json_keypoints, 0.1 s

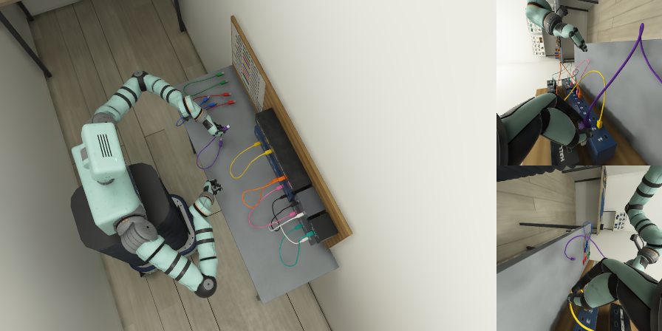R 407 -120 978, 71 -1 -70, 0 100 0, 0, tips 13 32 105, 13 47 106, 5 37 62. L 521 90 1069, 71 -1 -71, 2 100 0, 3, tips 15 -29 104, 13 -50 105, 5 -38 53. Base. Camera 287 -608 2576, 16 31 -94, 91 -42 2
{"right": {"points": [322.2, -119.7, 1062.9, 407.4, -130.3, 978.4, 407.4, -110.3, 978.3], "thumb": [12.7, 31.7, 104.9], "index": [13.5, 46.6, 105.6], "middle": [5.2, 36.7, 62.3]}, "left": {"points": [435.9, 91.4, 1154.0, 521.1, 101.7, 1069.3, 520.7, 79.1, 1069.2], "thumb": [15.2, -28.7, 104.3], "index": [13.5, -50.1, 105.3], "middle": [5.3, -37.9, 52.8]}, "base": [0.0, 0.0, 0.000]}

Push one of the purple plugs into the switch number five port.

{"right": {"points": [322.1, -119.5, 1062.9, 407.3, -130.3, 978.4, 407.4, -110.1, 978.3], "thumb": [12.8, 31.7, 104.9], "index": [13.3, 46.8, 105.6], "middle": [5.2, 36.9, 62.0]}, "left": {"points": [431.7, 111.0, 1117.7, 516.6, 120.1, 1032.8, 516.3, 100.1, 1032.7], "thumb": [14.2, -42.8, 99.3], "index": [15.5, -35.1, 99.3], "middle": [5.3, -38.0, 52.7]}, "base": [0.2, 0.0, 0.000]}
